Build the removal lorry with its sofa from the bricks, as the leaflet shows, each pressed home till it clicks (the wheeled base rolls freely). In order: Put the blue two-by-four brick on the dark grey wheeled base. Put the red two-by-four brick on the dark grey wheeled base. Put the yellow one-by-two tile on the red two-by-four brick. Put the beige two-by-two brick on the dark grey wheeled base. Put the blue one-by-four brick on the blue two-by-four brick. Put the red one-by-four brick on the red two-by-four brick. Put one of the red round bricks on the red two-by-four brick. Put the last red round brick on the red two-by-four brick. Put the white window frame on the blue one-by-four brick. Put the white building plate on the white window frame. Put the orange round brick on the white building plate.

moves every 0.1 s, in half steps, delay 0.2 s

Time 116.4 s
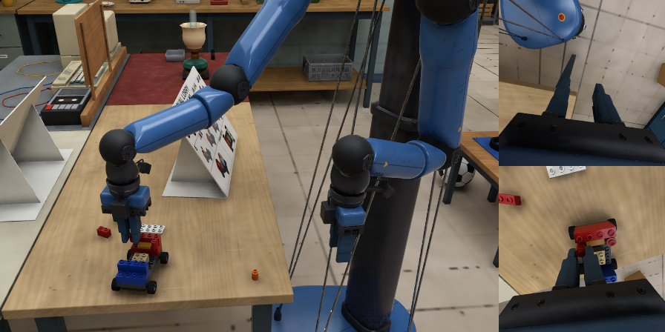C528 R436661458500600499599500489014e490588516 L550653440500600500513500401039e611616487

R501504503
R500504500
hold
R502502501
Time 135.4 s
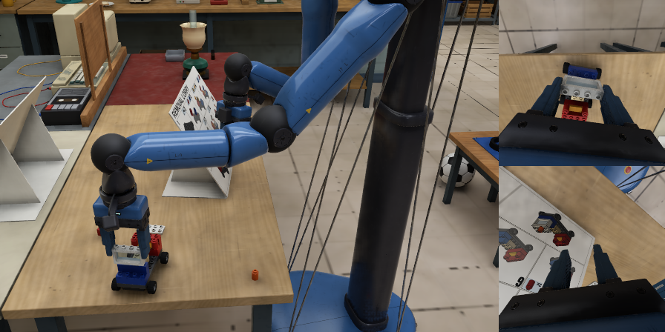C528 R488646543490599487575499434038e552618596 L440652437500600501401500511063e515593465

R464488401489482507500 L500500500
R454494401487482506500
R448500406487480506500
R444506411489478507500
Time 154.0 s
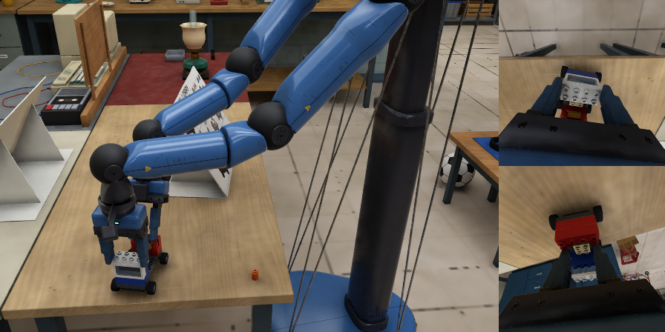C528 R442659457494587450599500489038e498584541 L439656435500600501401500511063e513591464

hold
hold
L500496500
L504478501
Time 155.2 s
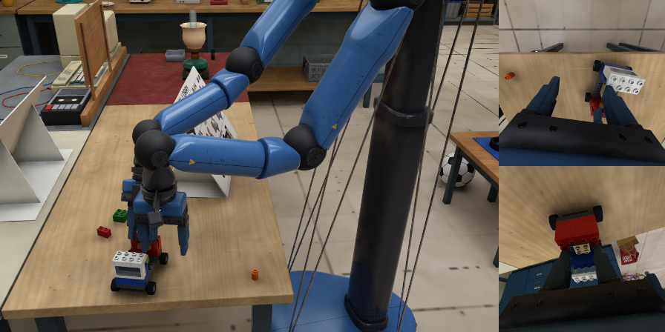C528 R442659457494587451599500489038e498584541 L462652439499600501400499510071e534608471

L598538524
L596538523
L591536519
L579532517
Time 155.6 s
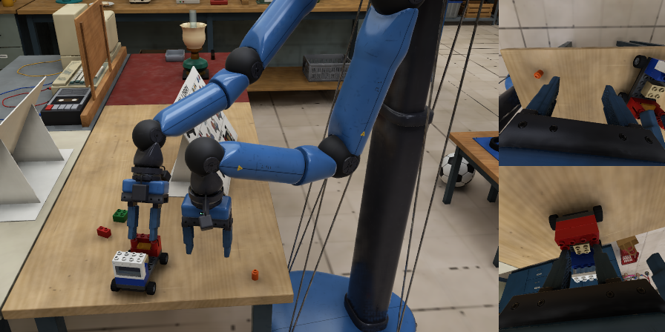C528 R442659457494587451599500489038e498584541 L484658445500600501401500511071e554616479

L565526516
L547520511
L533514508
L518508504
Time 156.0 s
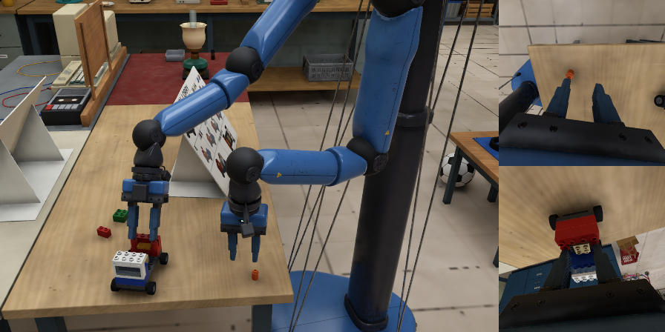C528 R442659457494587451599500489038e498584541 L502665449500600501401500511038e571619486

hold
L500500500500502500500
L500500500
hold
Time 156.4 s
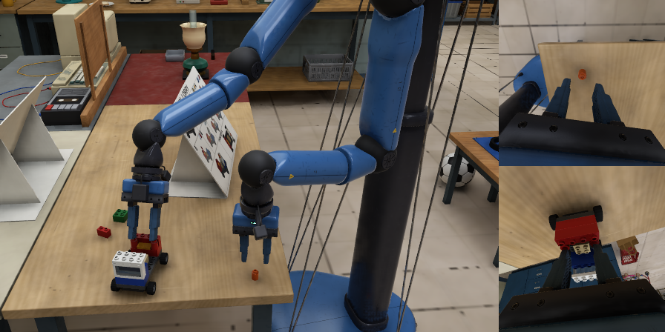C528 R442659457494587451599500489038e498584541 L506667450500600501401500511038e575619489

hold
hold
L498502499
hold
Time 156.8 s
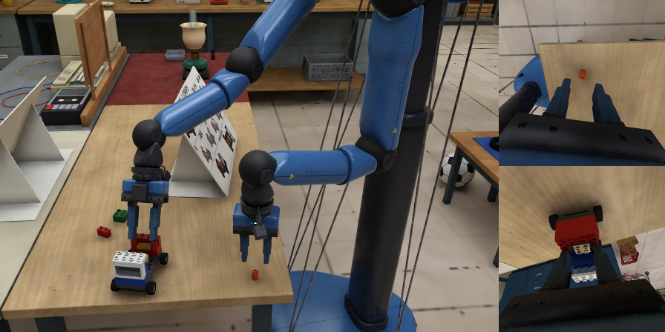C528 R442659457494587451599500489038e498584541 L506667450500600501401500512038e575619489

hold
L498500499
hold
hold
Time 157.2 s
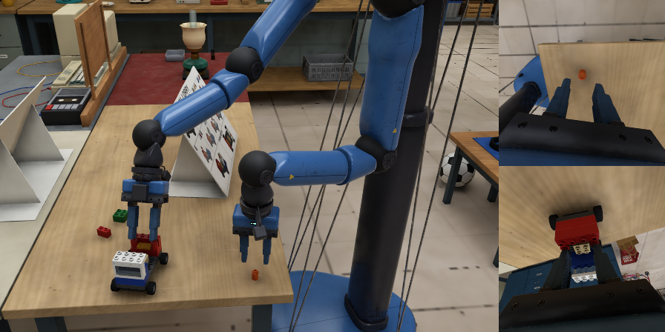C528 R442659457494587451599500489038e498584541 L506667450500600501401500512038e575619489

L499516497
L499532497
L501536498
L501536498
L501530498
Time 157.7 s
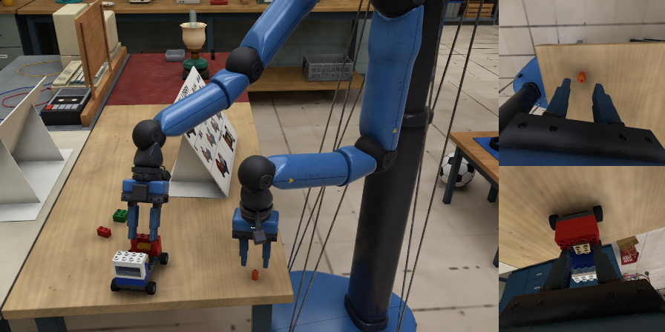C528 R442659457494587451599500489038e498584541 L506671450500600501401500512038e575619489

L500520500
hold
hold
L498500499500500500462
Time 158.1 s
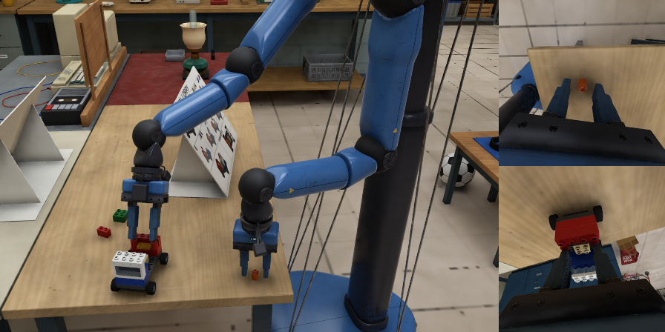C528 R442659457494587451599500489038e498584541 L506677450500600501401500512038e576619489

hold
hold
hold
hold
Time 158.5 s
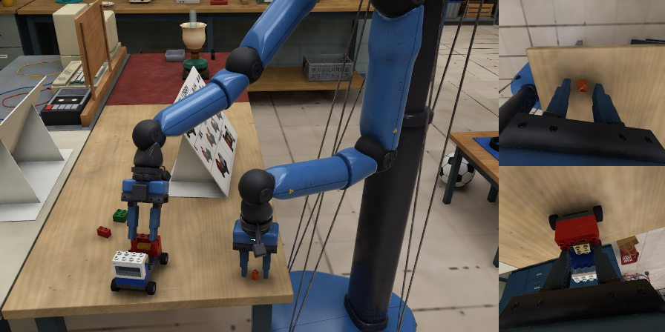C528 R442659457494587451599500489038e498584541 L506677450500600501401500512038e576619489

hold
hold
hold
L500478500
L494456500
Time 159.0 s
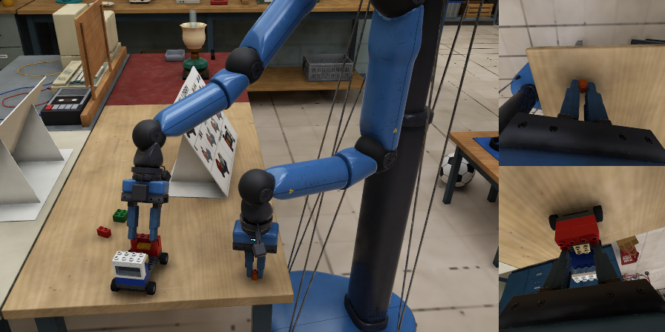C528 R442659457494587451599500489038e498584541 L506677450500600501401500512014e576619489

L468446494
L440444488
L422448486
L411458486500498500500
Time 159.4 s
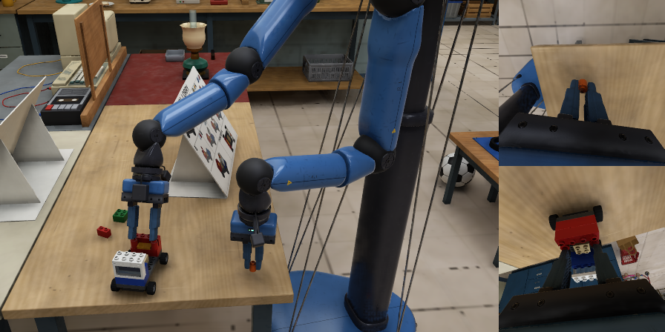C528 R442659457494587451599500489038e498584541 L503669449500600501401500511014e573619488

L406460482500500500500
L406460482
L404460481500502500500
L404464481
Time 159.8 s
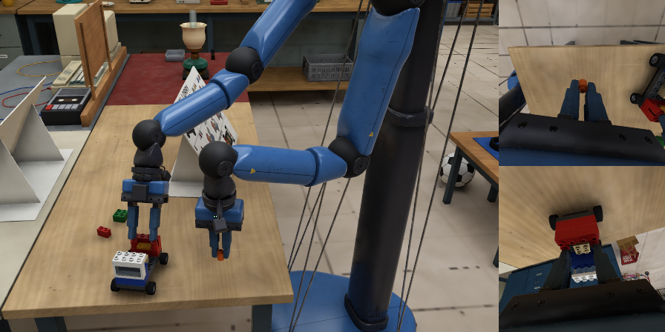C528 R442659457494587451599500489038e498584541 L485659446500600501401500511014e555616479

L404466483499502502500
L401470484
L404476483
L406482482
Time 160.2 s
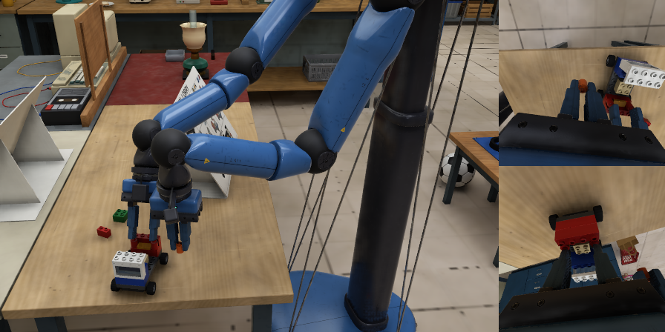C528 R442659457494587451599500489038e498584541 L464651442501600501401500513014e535609472

L418490484500498500500
L434498488
L460512493499498502500
L480522497
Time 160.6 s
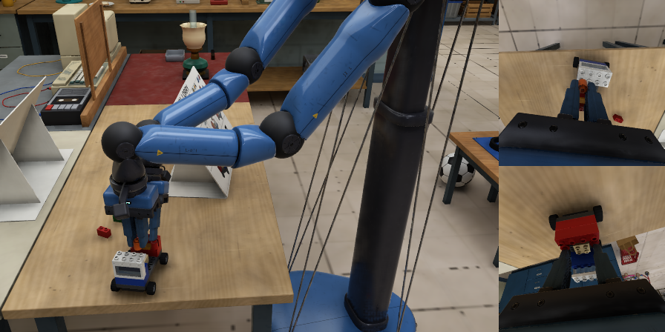C528 R442659457494587451599500489038e498584541 L443647439501600501401501512014e517596466

L494520498
L499510497
hold
L499502497
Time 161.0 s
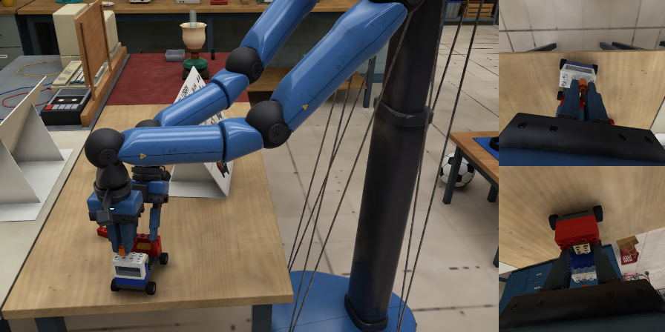C528 R442659457494587451599500489038e498584541 L438650438501600501401500512014e512591465

hold
hold
L500500500
hold
hold
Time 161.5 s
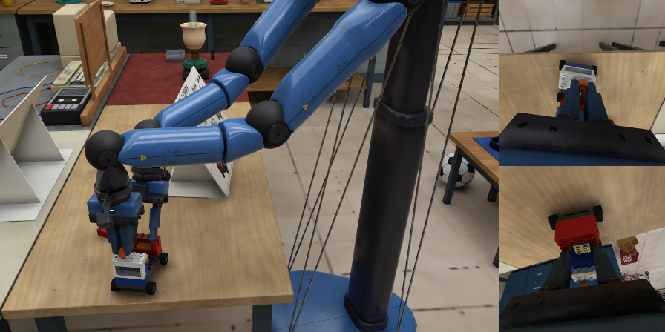C528 R442659457494587451599500489038e498584541 L438651437500600501401500511014e512591465

L500504500
L500506500
L500508500
L500508500
L500506500
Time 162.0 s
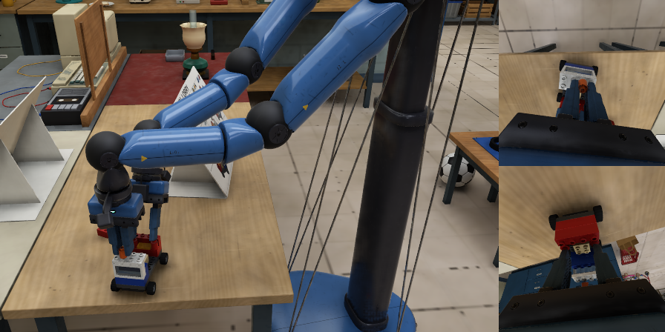C528 R442659457494587451599500489038e498584541 L438651437500600501401500511014e512591465

L498504499
L500504500
hold
hold
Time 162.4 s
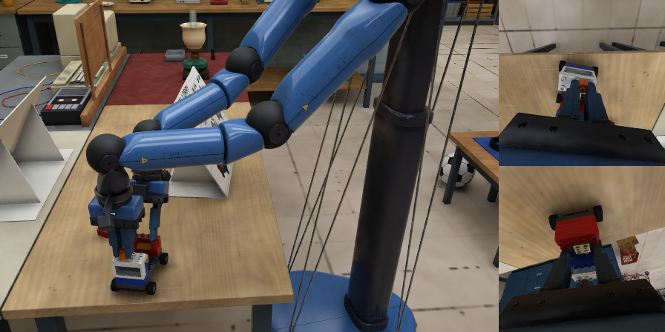C528 R442659457494587451599500489038e498584541 L438653437500600501401500512014e512591465

L503502499
L504502500
L504504501
L502508501
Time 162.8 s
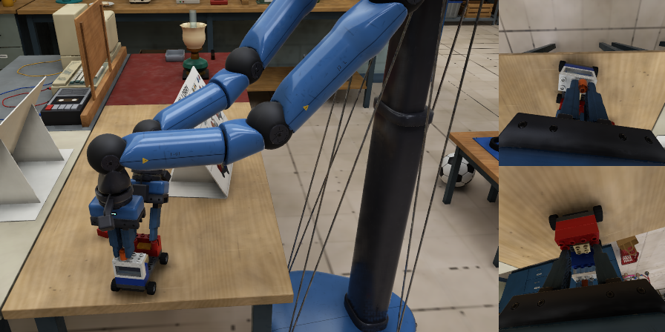C528 R442659457495587451599500489038e498584541 L438653437500600501401500512014e513591465

L500514500
hold
hold
hold
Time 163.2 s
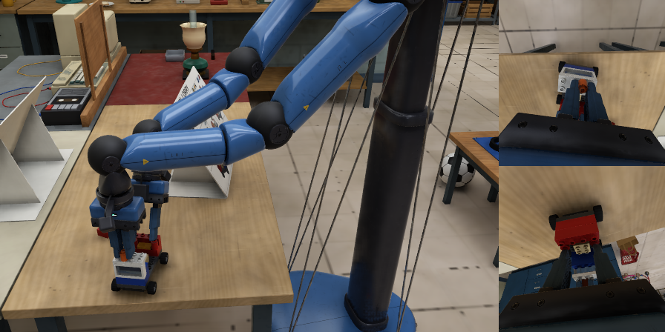C528 R442659457494587451599500489038e498584541 L438653437500600501401500512014e513591465

hold
L499506497500500500514
L499506497500500500509
hold
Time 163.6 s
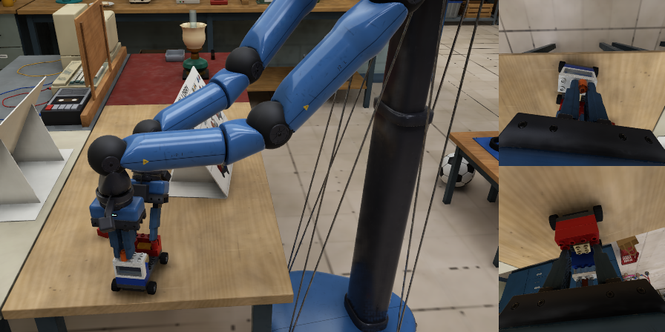C528 R442659457494587451599500489038e498584541 L438653437500600501401500512014e513591465

hold
L498504499
hold
L499496502
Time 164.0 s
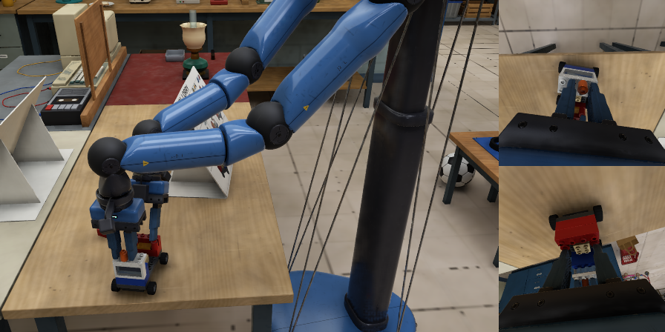C528 R442659457494587450599500489038e498584541 L438654437500600501401500512023e513591465

L499478502
L502458501
R499500502 L518444496
R500492504 L537438492
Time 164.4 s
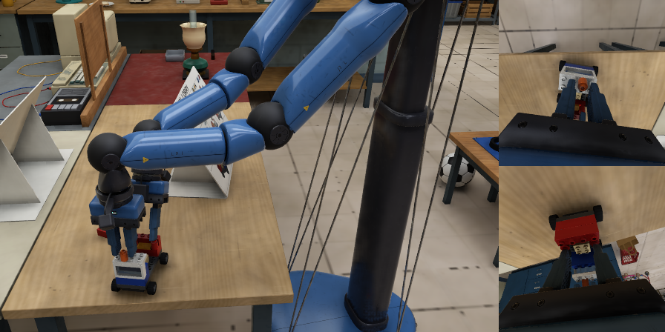C528 R442659457494587451599500489038e498584541 L438651437500600500401500512023e513592465

R502476511 L543446493
R506464524 L542458496501500498537
R519462541 L535470498
R530462556 L527478497
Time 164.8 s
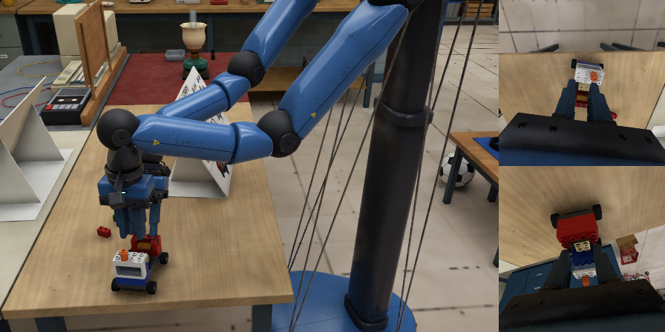C528 R442656459495587451599500489038e500587543 L445639436500600500401500511023e518596465

R539464562 L516488497
R541466560500500500500
R540472553
R536476547500500500522
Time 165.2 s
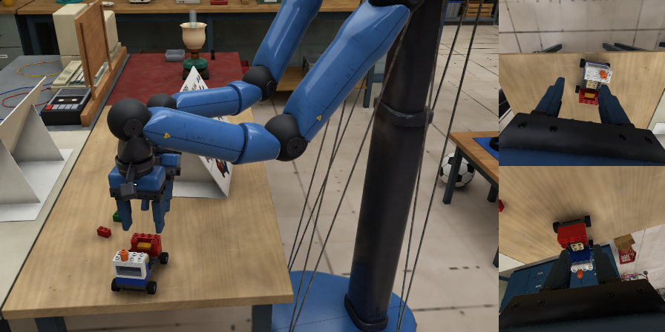C528 R450647471494587451599500488038e509600554 L450635436500600501401500511060e521598465

R530482539 L500498500
R522486527
R513492516
hold
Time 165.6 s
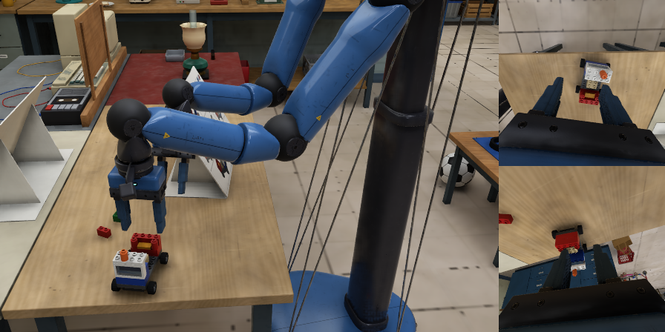C528 R457642481494587451599500488045e517608563 L450635435500600501401500511060e521598465

hold
hold
R500498500
hold
